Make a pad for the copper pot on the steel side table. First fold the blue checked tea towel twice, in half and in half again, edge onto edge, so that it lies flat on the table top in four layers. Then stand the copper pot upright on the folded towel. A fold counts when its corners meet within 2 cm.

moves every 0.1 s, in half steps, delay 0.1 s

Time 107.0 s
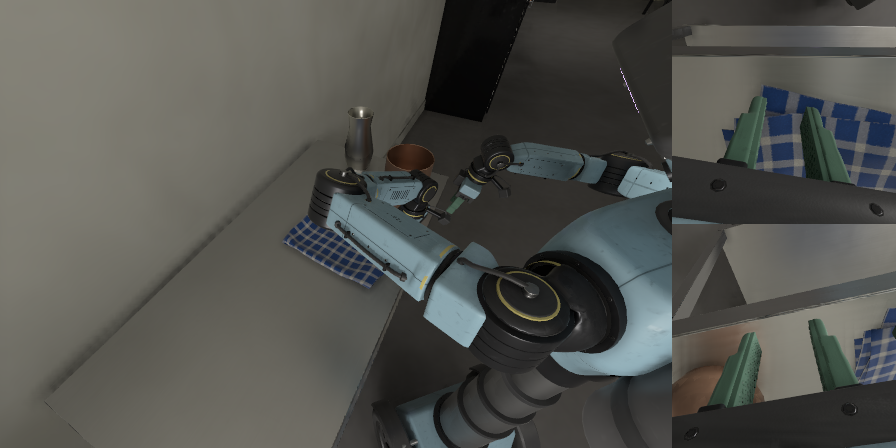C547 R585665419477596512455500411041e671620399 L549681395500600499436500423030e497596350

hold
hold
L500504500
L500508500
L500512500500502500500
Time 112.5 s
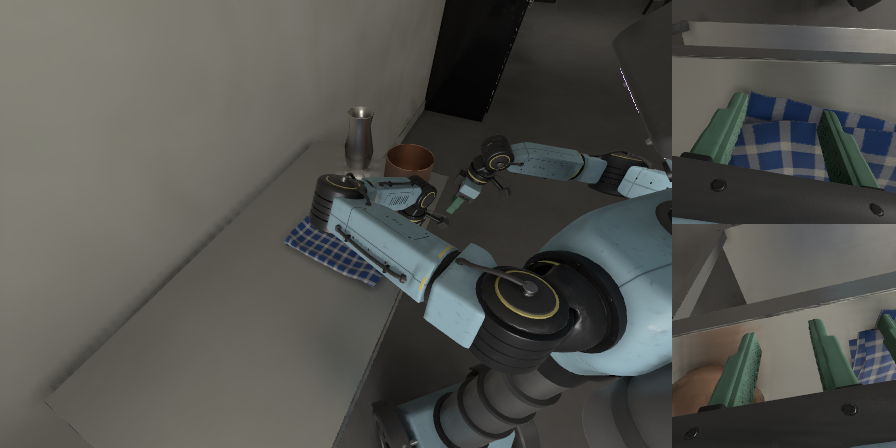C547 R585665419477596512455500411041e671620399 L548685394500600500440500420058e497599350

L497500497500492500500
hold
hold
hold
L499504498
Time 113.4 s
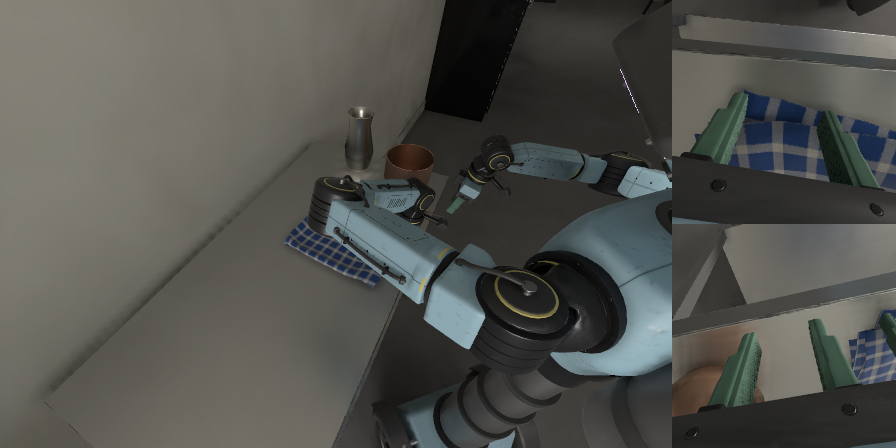C547 R585665419477596512455500411041e671620399 L548687393500600500443500418058e497600349

L499508496
L499504496
hold
hold
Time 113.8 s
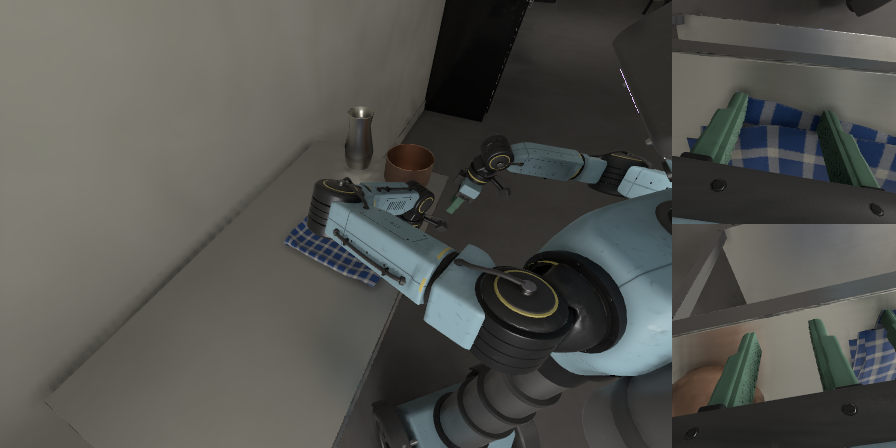C547 R585665419477596512455500411041e671620399 L547688393500600500444500417058e496600349

hold
L501502502
L500504500
L500506500
L500506500
L500508500
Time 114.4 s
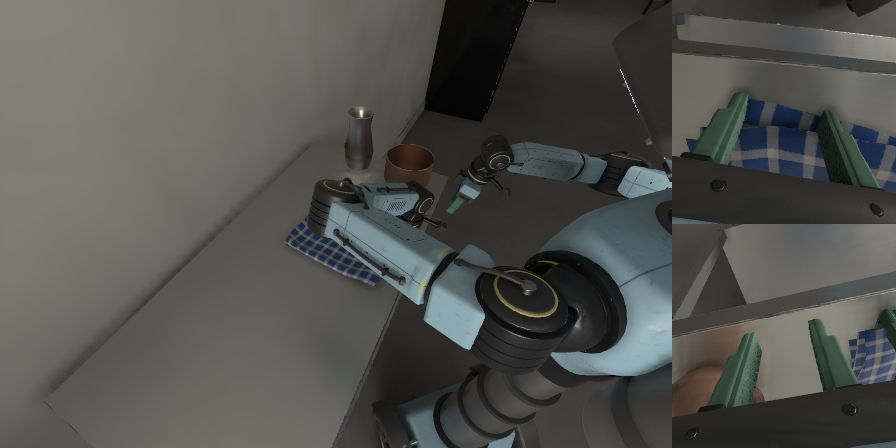C547 R585665419477596512455500411041e671620399 L547688393500600500444500417058e496601349

hold
hold
L500506500
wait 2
L500506500500500500490
L500506500500500500490
hold
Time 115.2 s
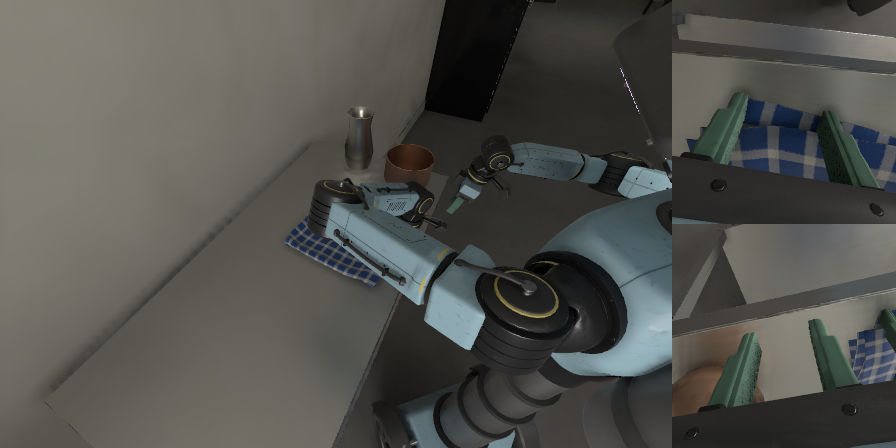C547 R585665419477596512455500411041e671620399 L547688393500600500444500417049e496601349

L499506498
L499506498500500500490
L499506498500500500490
L499508498500500500490
hold
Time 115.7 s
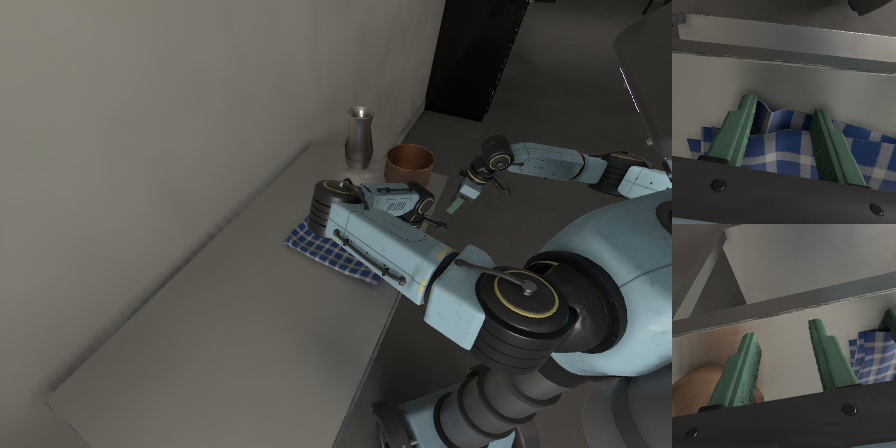C547 R585665419477596512455500411041e671620399 L547688393500600500444500417039e496601349

L499506498
hold
L499506498498500501490
hold
hold
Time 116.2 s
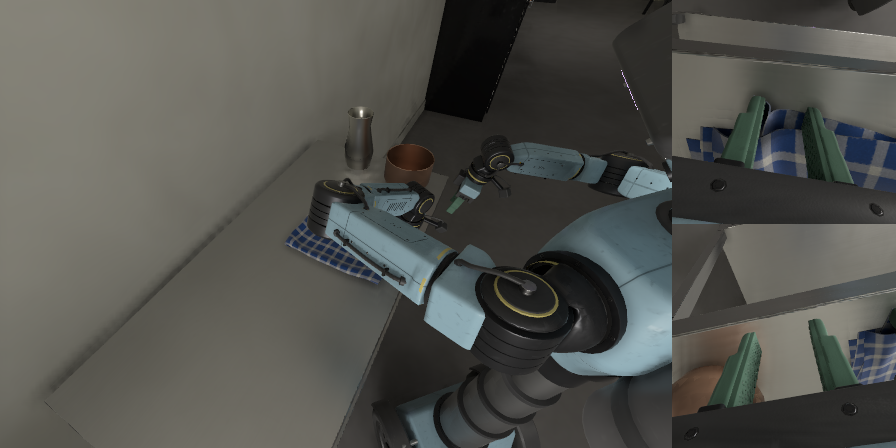C547 R585665419477596512455500411041e671620399 L547688393499600500444500417029e497601349

hold
L500508500499500498490
L500506500499500498490
L499506498500500500496
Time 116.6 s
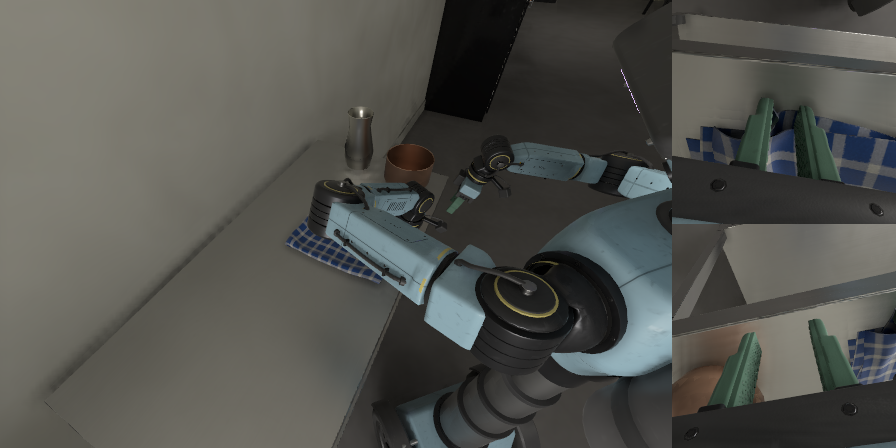C547 R585665419477596512455500411041e671620399 L547688393500600500444500417019e496601349

hold
L499508498
hold
L499506498498500501492
L499506498498500501492
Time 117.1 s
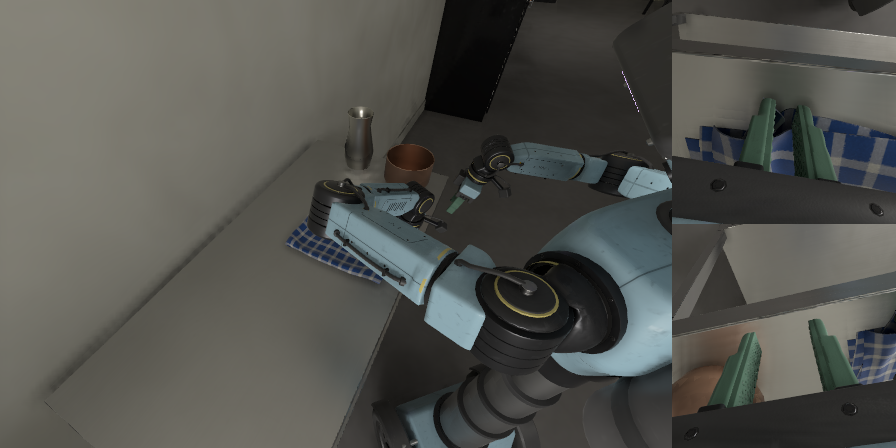C547 R585665419477596512455500411041e671620399 L547688393500600500444500417009e497601349

L499506498500500500495
L499508498
hold
L499506498
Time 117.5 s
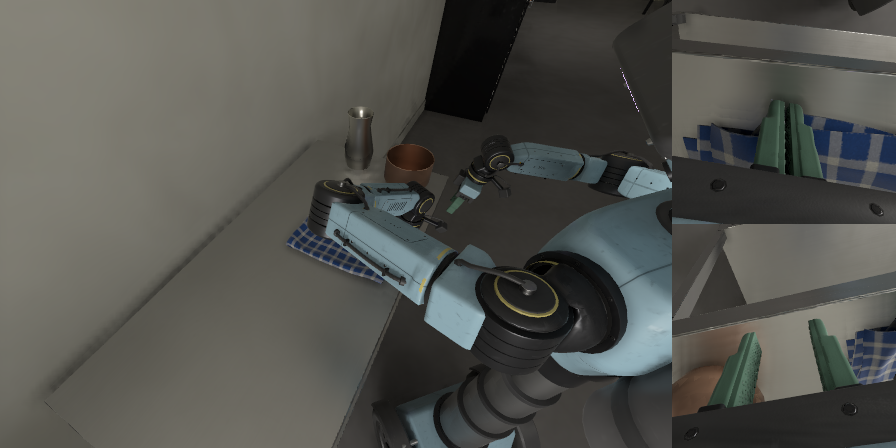C547 R585665419477596512455500411041e671620399 L548688393500600500444500417002e496601349

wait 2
R500500500500500500504 L499504496
L497500497
L497496497497502499500
R498500501 L497490499497504499500
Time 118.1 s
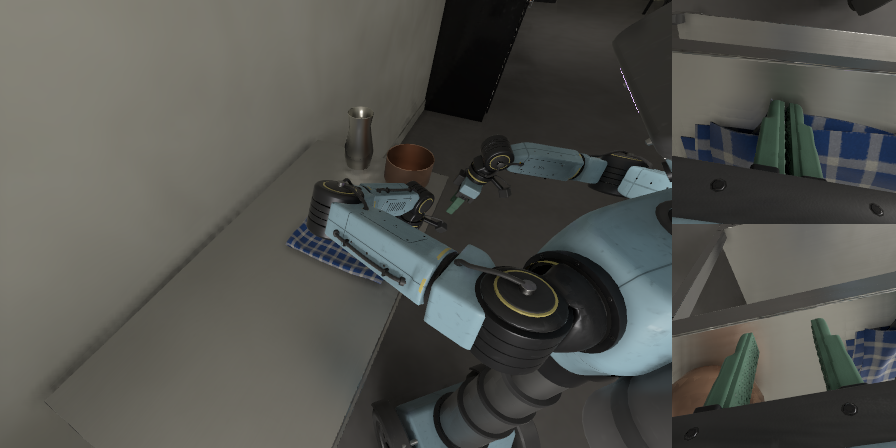C547 R585665419477596512455500411045e671620399 L547688392500600500443500418002e496601348

L496482500500506500500
R496500500 L495476498500508500500
R493500498 L492474496500508500500
R493502498498500501500 L492476496500510500500
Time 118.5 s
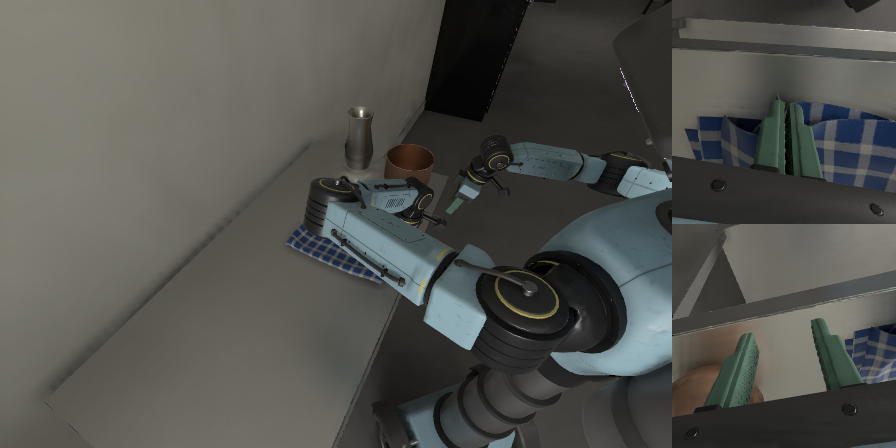C547 R584665419477596512455500411045e670620399 L546683392500600500439500421002e494598347

R493502498 L490476495500512500500
R490502497499500498505 L488474496498512501500
R490502495 L485472493498514501500
R488504496499500498500 L482470492500516500500
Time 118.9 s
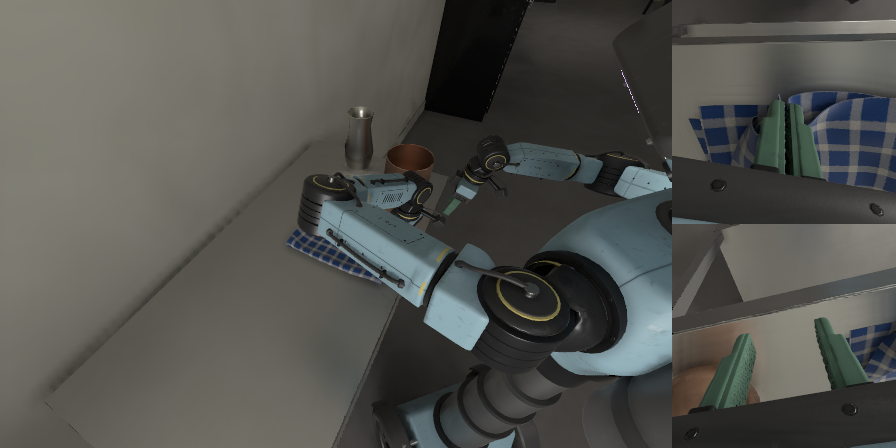C547 R582666418477597511455500411050e668620400 L543678391500600499432499427002e492595345

R487506494 L480470492500518500500
R485506493499500498500 L478470493500518500500
R483508494499500496500 L476470492500520500500
R481508494497500497500 L473472491500522500500e482476481
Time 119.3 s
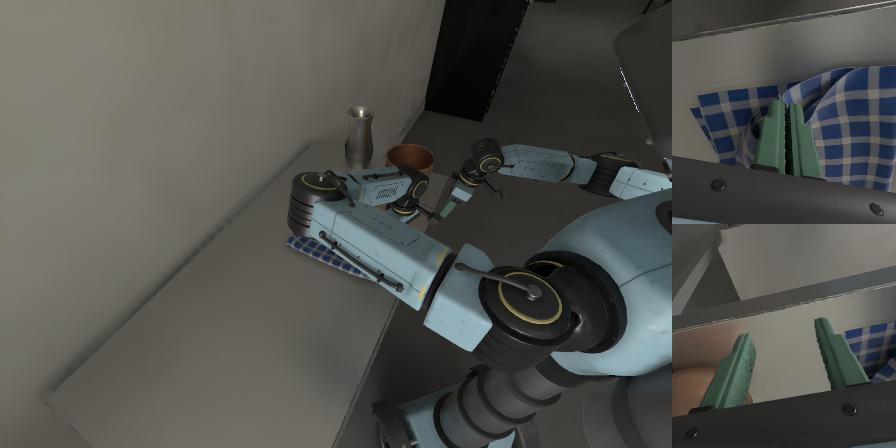C547 R579667417479597511455500411050e664621400 L539671389500600500422500437002e487591341

R481510494497500497500 L472472489498522501500
R480510492499500496500 L474472488498520501500
R478510493499500496500 L473474491500520500500
R478508491499500496505 L472476489500522500500
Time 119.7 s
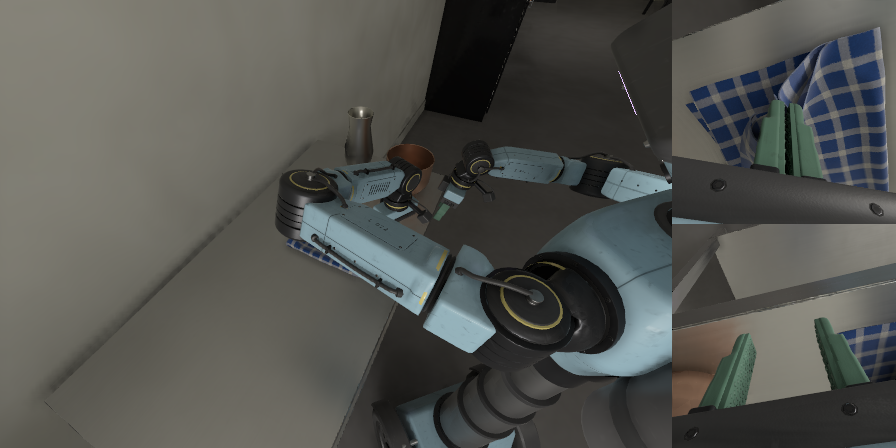C547 R575670415482598509455499411050e658621399 L533665387500600499413499450002e484587336

R476506492499500496500 L471478490500522500500
R476506492498500494500 L471480490500520500500
R473508491498500494500 L471482490500520500500
R471510490499500496500 L471484491500520500500
